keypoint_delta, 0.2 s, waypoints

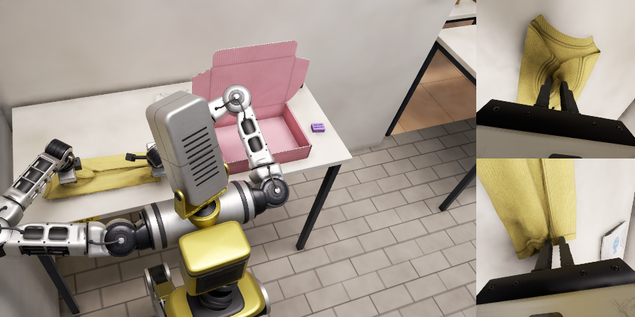R -183 1165 921, -17 84 51, -27 -54 80, 14. L -448 1158 839, -10 95 29, -31 -31 90, 18. Base. Camera 1196, 7 77 64, 100 -9 0

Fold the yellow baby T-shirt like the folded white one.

R503490498505509481500505496 L501495500501503497507504479 B500500500
